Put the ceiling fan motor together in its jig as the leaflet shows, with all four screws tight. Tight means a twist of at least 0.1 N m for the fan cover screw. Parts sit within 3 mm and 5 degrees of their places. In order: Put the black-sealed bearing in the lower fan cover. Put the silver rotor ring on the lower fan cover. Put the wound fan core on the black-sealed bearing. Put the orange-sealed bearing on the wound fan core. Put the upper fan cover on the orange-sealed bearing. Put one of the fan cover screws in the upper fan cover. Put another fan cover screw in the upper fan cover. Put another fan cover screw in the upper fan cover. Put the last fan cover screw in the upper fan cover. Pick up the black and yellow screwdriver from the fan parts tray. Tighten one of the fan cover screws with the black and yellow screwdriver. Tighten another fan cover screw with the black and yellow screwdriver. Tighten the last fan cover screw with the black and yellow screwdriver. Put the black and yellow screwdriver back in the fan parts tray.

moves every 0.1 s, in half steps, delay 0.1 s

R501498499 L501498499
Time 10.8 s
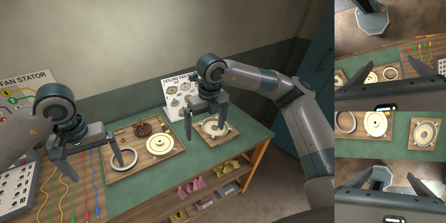C540 R531621361500600500594500533128e607589371 L440616322500600500406500467128e379587278

B501497500
B505491502
B511482504
B517472506
B522463507
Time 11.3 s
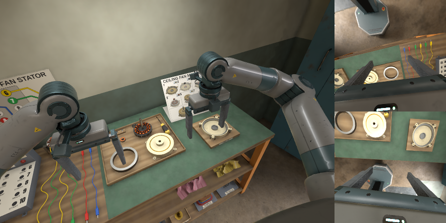C540 R533621365500600500594500534128e609589374 L443616325500600500406501466128e381587281

B527456508
B531450509
B533445511
B535441512
B536440512
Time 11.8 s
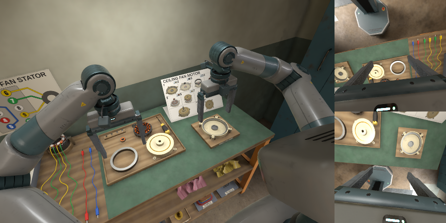C540 R547621388500600500593500537128e622589398 L458616345500600500407500463128e397587297

B537439512
B536441511
B534443511
B531448510
B527454509
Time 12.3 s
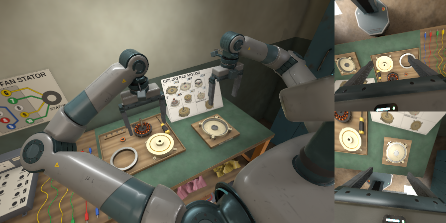C540 R563622416500600499591500541128e637589429 L476616370500600500409500459128e417587319

B523461508
B518469506
B513478504
R497498494 B508488502
hold
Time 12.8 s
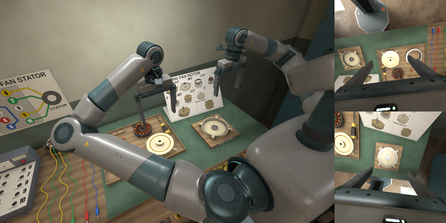C540 R572622432500600499590500543128e646589448 L486616384500600500410500457128e428586333

hold
hold
hold
hold
R525506504500500500460e528494495 L491508517500498500460e499498496
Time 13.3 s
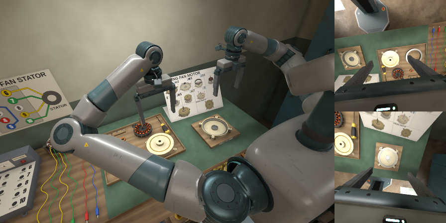C540 R571621432500600500590500543128e646589450 L485616383500600500410500457128e429587334

R548512505500500500460e563486488 L476518530500494500460e496490487
R580518507500500500460e606472475 L460532551500490500460e496480481
R602524509500500500460e632466462 L450540566501486501460e498472483
R616528513e643466451 L441548580501484501460e503466489
R620530514e638490448 L433552587501482501500e507466499
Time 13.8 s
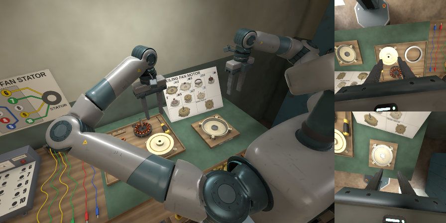C540 R585625434500600500590500543052e661585446 L478622393500600499413500452046e428584331

R620532514e626516448 L427554589501482501500e509484513
R618532513 L426556591503480500500e512506530
R618532513500500500500 L429556591503480500500
R618530513 L429556591504480502500
R618530513 L430556589503482503500
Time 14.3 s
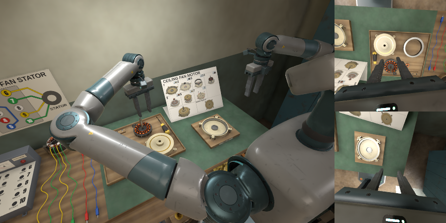C540 R610633437500600500590500543052e690587435 L463634412501600499420500440046e430581334

R620530511 L430556589503482503500
R618530513 L430556589501482501500
R617530511 L430558589501482501500
R610528512 L430558589503482503500
R602526509 L432562588503480503500
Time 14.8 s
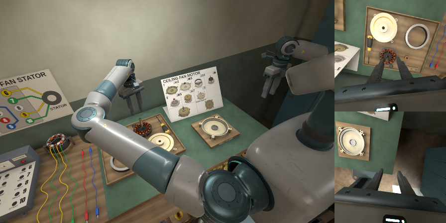C540 R636640441499600500590501543052e712596418 L448646432501600499429500429046e435588347

R585522509 L433568584503480503500
R565516505 L439580578503480500500
R538508503 L447592566501482501500
R517502501 L456602555503482503500
L470606536
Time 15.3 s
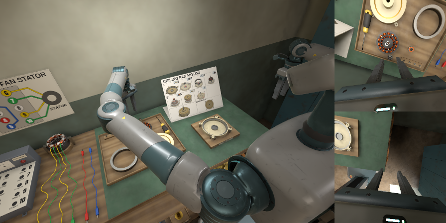C540 R651644443499600500590501543052e723600405 L434663449501600499440500420046e446596364

L482602519
L493586507
L499566501
L501538499
hold
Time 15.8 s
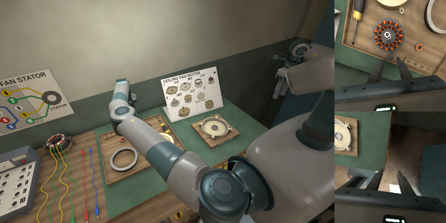C540 R651644443500600500590500543052e723600404 L431682453500600499443499418046e453608370

L500502497
hold
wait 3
R499496496 L500498494
R497496494 L499496493
hold
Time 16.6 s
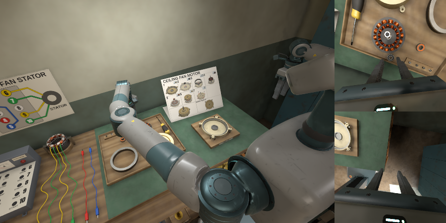C540 R651644443500600500590500543052e723600404 L431683453500600500443500418046e452609370

hold
hold
hold
L500500497500510500500
L500502497500520500500
L500504497500532500500
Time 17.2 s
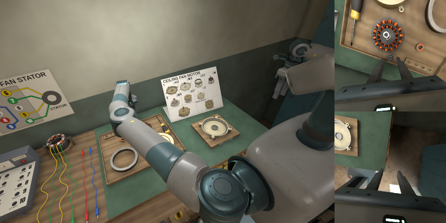C540 R651644443500600500590500543052e723600404 L431683453500600500441500419046e452609370

L500506497501538499500
L499506496501542499500
L499508496500544500500
L499510496500544500500
L500514497500542500500
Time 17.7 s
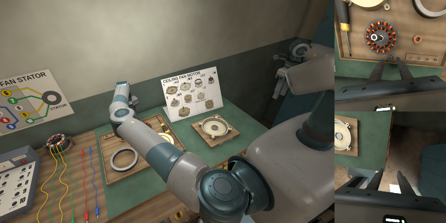C540 R651644443500600500590500543052e723600404 L431685453500600500420500440046e452610370

L500526497500534500500
L502538496500524500500
L500544494
L499538496
L500524497
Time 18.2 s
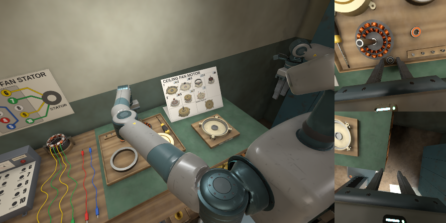C540 R651644443500600500590500543052e723600404 L431692452500600500410500457046e453613371

hold
hold
hold
hold
L499498496500500500482
hold
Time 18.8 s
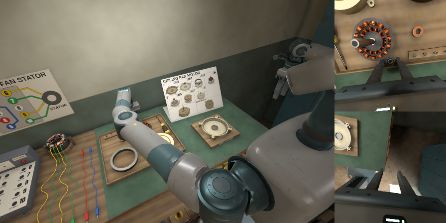C540 R651644443500600500590500543052e723600404 L431694453500600500410500457046e454615371

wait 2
L500496497
L500484497500500500496
L500466497
L502440496
L502418496
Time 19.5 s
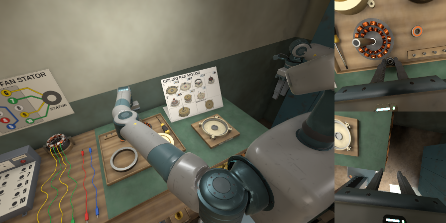C540 R651644443500600500590500543052e723600404 L431692453500600500410500457031e454614371

L502392496
L504376496
L524372491
L551386488
L587418482
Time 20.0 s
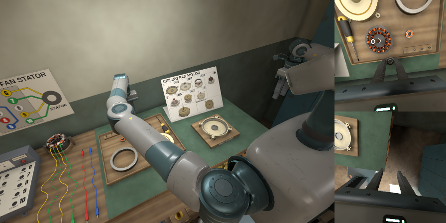C540 R651644443500600500590500543052e723600404 L432670453500600500410500457031e451602369

L613452477
L630486475
L634506476
L635518475
L637522477
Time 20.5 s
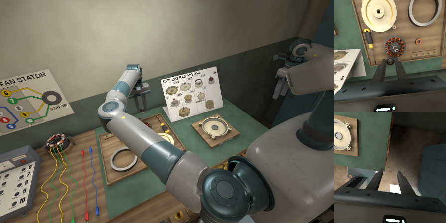C540 R651644443500600500590500543052e723600404 L455660449499600500410499457031e447596364

L637524477
L637524477
L635526475
L635526475500500497500
L634524476e538512538
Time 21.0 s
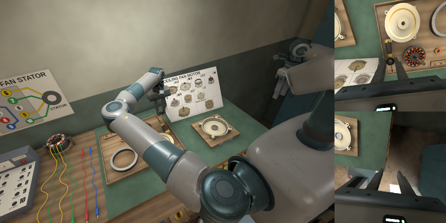C540 R651644443500600500590500543052e723600404 L484665445499600500410499457031e449599367

L634522476e545510543
L634522476e549510544
L635524475e556512546
Re497500503 L634524476
L632524475
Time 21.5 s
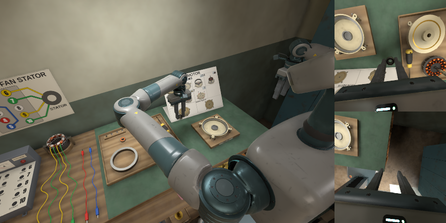C540 R651644443500600500590500543052e723600404 L513670440500600500410500457031e458600375

L632520478
L632524475
L634524476
L631522476
L622520479
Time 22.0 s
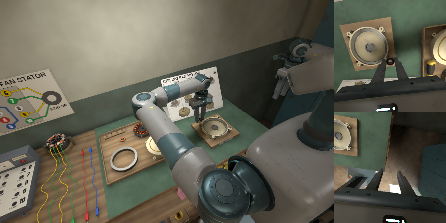C540 R651644443500600500590500543052e723600404 L542676436500600500410500457031e474603386

L605522481
L574526486
R497496497 L543530490
L519522494
hold
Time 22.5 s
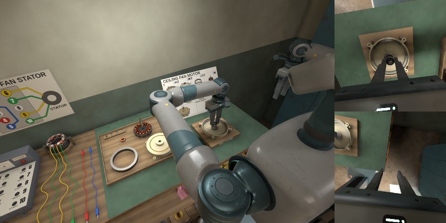C540 R651644443500600500590500543052e723600405 L563682433500600500410500457031e488607393

hold
hold
L499498499
L497502500
L497506500
L496508498
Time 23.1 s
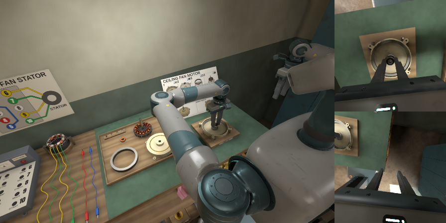C540 R651644443500600500590500543052e723600405 L564683433500600500410500457031e489608393

L497508497
L497508497
L499510499
L499510499
L500510497
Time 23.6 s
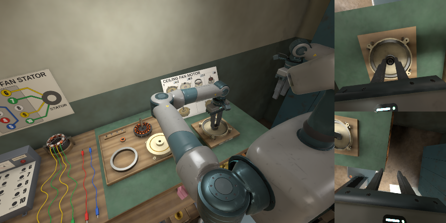C540 R651644443500600500590500543052e723600405 L564686433500600500410500457031e489609393

L500508497
L500508497
L500508497
L500510497
L500512497
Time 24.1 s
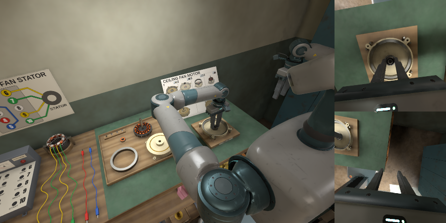C540 R651644443500600500590500543052e723600405 L564688433500600500410500457031e489611393

L499498499
hold
hold
hold
hold
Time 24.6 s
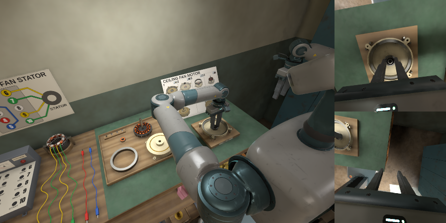C540 R651644443500600500590500543052e723600405 L564688433500600500410500457031e489611393

hold
L500498497
L500496497
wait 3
L500498497500500500540
L497498497500500500540
L497498497500500500540
L497498497501500501529
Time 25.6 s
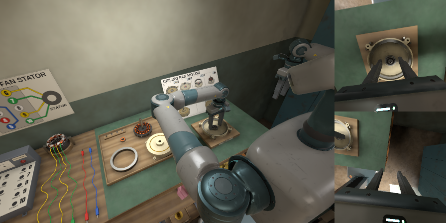C540 R651644443500600500590500543052e723600405 L564688433500600500410500457071e489611393

L500498497
hold
L500494497
L497476497
L489456494
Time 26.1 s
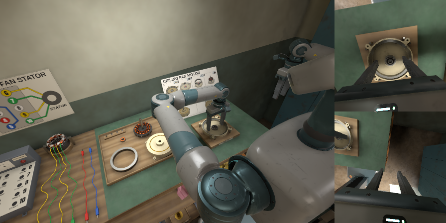C540 R651644443500600500590500543052e723600405 L564688433499600500410500457090e489611393

L462442486500496500500
L433442475500490500500
L405460465499486499500
L385478459499482499500
L377494456500482500500
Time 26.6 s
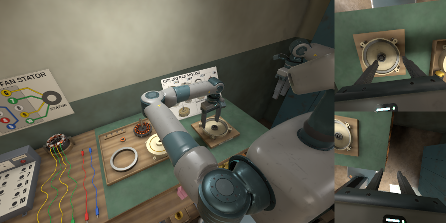C540 R651644443500600500590500543052e723600405 L552678429500600500412500452090e480604389

L374498456500482500500
L376498455500482500500
L376498455499482501500
L376498455499482501500
L374498453499482501500
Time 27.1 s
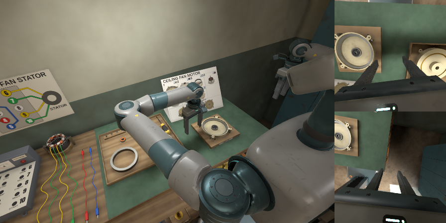C540 R651644443500600500590500543052e723600405 L525677420500600501420501441090e456604374

L373498454499480501500e416496409
L374498453499480501500e420496405
L376498455500482500500e428496405
L376498455500482500500e436500401
L374498456500482500500e441498402
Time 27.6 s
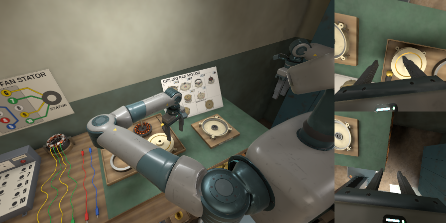C540 R651643443500600500590500543052e723600404 L498677410500600501429501430090e438604354

L374498456499482501500e446500400
L374498456499482501500e453498402
L376498455499482501500e458502405
L376498455500482500500e465496404
L376498455500482500500e469502408
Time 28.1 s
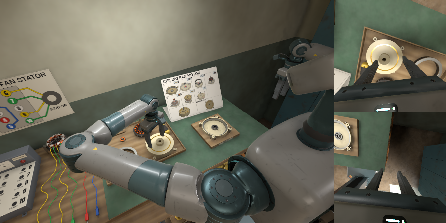C540 R651643443500600500590500543052e723600404 L471677401500600500439500421090e426603331

L374498456500482500500e475502411
L374496456500482500500e480500417
L374498456499480501500
L377500456500482503500
L388508459500482503500
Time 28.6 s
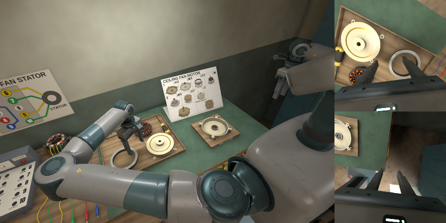C540 R651643443500600500590500543052e723600404 L444677391501600500450500413090e421603311

L402518463501486501500
L433532475500490500500
L462540486
L486532494
hold
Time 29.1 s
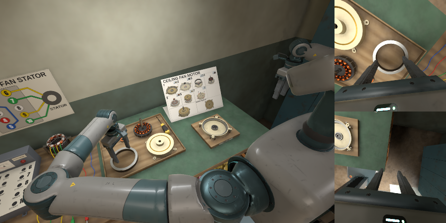C540 R651643442500600500590500543052e723600405 L428683385501600500458500409090e419606301

hold
hold
hold
hold
L503498500
L504498502
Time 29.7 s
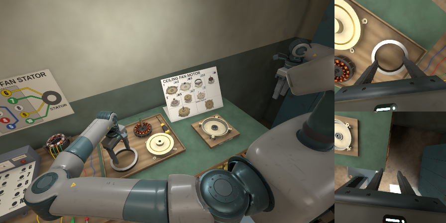C540 R651643443500600500590500543052e723600405 L428684385500600500458500409090e419606301

hold
hold
hold
L499512499
L497528497501500501500
L497546497
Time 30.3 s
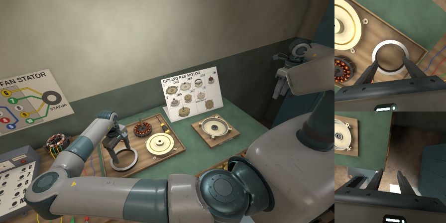C540 R651643443500600500590500543052e723600405 L428684386500600500458500409090e419606301

L499550496
L500544497
L500530497
hold
hold
